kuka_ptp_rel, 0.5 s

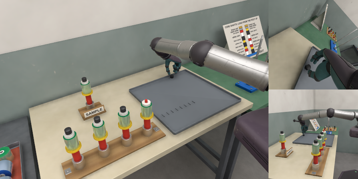R joints -36 81 -51 30 13 80 95, 723 173 47, 0 0 -100, 26 -97 0, 29, tips 15 25 124, 24 69 125, 7 69 125, -10 40 66, -21 39 60. Torso joints 630. Base. Camera -308 597 628, 83 -14 -53, -21 -97 -7

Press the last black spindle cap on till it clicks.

PTP_REL {A1 -0.10, A2 1.14, A3 0.37, A4 0.61, A5 0.01, A6 -1.47, A7 0.70}
GRIP(29.0)
